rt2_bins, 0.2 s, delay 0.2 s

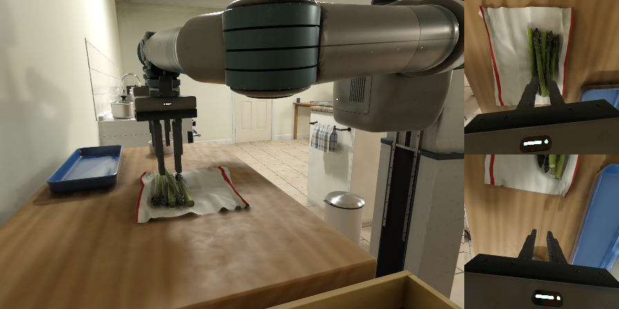R 670 -105 71, 0 -1 -100, 98 19 0, 28. L 621 112 50, 1 -5 -100, 95 31 -1, 27. Base. Camera 539 742 235, -10 -96 -24, -99 11 -2

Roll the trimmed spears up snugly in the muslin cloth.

0 128 128 128 128 128 128 199 128 127 124 128 128 128 211 128 128 128
